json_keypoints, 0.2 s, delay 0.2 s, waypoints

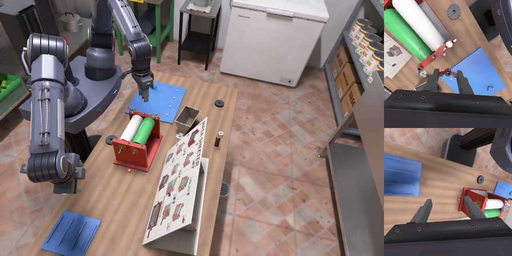R 354 -492 205, -15 40 -91, -31 85 42, 72. L 390 -52 207, 0 0 -100, -75 66 0, 39. Base. Camera 766 -819 933, -13 67 -73, 96 27 8
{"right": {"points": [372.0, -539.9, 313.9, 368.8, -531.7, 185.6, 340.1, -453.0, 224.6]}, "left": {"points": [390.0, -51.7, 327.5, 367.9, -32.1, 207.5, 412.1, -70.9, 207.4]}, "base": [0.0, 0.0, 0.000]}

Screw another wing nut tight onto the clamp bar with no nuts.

{"right": {"points": [371.3, -539.0, 315.0, 368.3, -531.6, 186.7, 339.8, -452.5, 225.2]}, "left": {"points": [381.3, -95.2, 327.5, 359.9, -85.6, 207.4, 403.4, -105.3, 207.5]}, "base": [-0.1, 0.3, 0.000]}
